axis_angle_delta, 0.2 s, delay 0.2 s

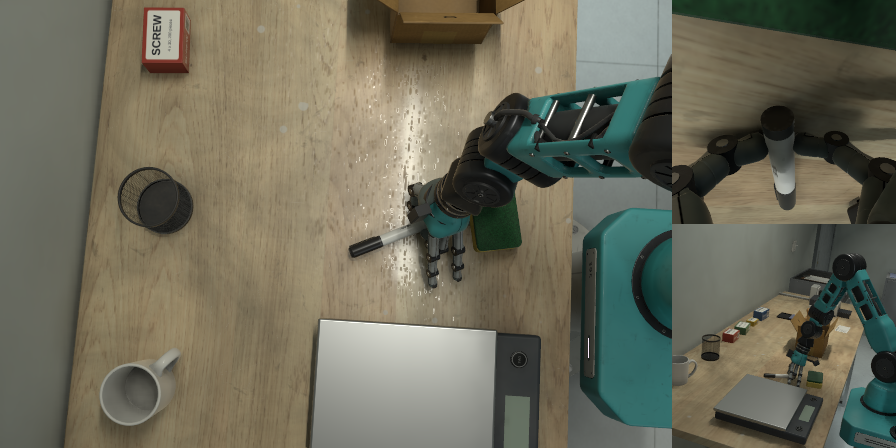R 405 -60 4, 23 22 -95, -43 90 11, 13, tips 0 -17 108, 19 86 108, 0 11 109, -19 82 112. Camera 519 59 985, 1 -12 -99, -100 -6 0

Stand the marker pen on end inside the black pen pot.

position: 0.0 0.0 0.2; gripper: 0.0; thumb: 0.0 1.5 -0.8; index: 0.0 -0.9 0.7; middle: 0.0 -2.1 -1.5; ring: 0.0 -0.6 0.5
